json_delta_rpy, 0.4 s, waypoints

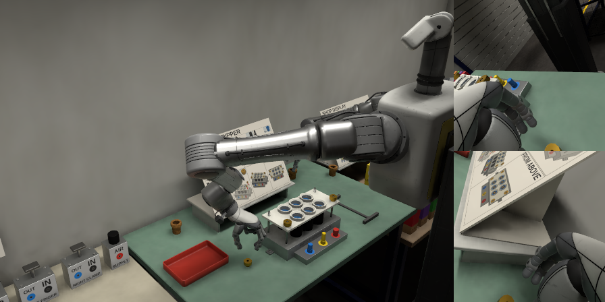R 742 -261 83, 0 0 -100, 58 81 -1, 41, tips 14 22 134, 25 79 135, 6 79 135, -11 44 71. L 450 266 84, 0 0 -100, 58 81 0, 41, tips 14 -22 134, 25 -79 136, 6 -79 135, -11 -44 71. Base. Camera -432 1122 1016, 69 -59 -42, -66 -75 -1

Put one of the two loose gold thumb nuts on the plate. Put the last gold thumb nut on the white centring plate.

{"right": {"position": {"x": -1.9, "y": 0.2, "z": -65.4}, "grip": 0.40, "thumb": {"thumb_x": 0.3, "thumb_y": -0.5, "thumb_z": 0.2}, "index": {"index_x": 0.0, "index_y": -0.1, "index_z": 0.0}, "ring": {"ring_x": 0.0, "ring_y": 0.3, "ring_z": -0.4}}, "left": {"position": {"x": -1.9, "y": 1.5, "z": -63.7}, "grip": 0.40, "thumb": {"thumb_x": 0.3, "thumb_y": 0.5, "thumb_z": 0.0}, "index": {"index_x": -0.1, "index_y": -0.5, "index_z": 0.0}, "middle": {"middle_x": 0.8, "middle_y": -0.7, "middle_z": 0.5}, "ring": {"ring_x": 0.0, "ring_y": 0.0, "ring_z": 0.1}}}
